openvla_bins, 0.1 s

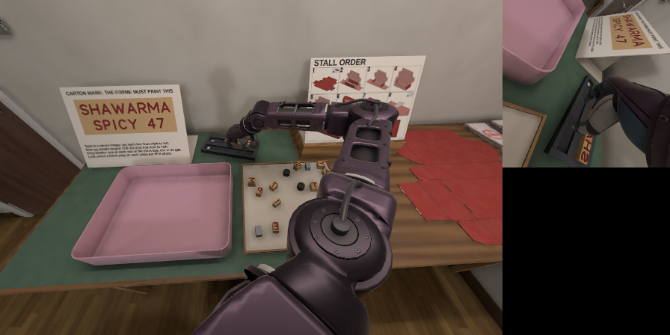R -54 -81 657, 6 46 89, -97 -20 17, 26, tips 13 12 104, 13 66 105, 5 36 62, -8 34 55, -18 33 50. Base. Head -49 49. Camera 523, 0 -66 -75

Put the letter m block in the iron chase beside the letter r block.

131 129 119 132 113 109 83 128 128 128 128 128 128 128 128 128 128 128 128 128 128 128 128 128 128 128 128
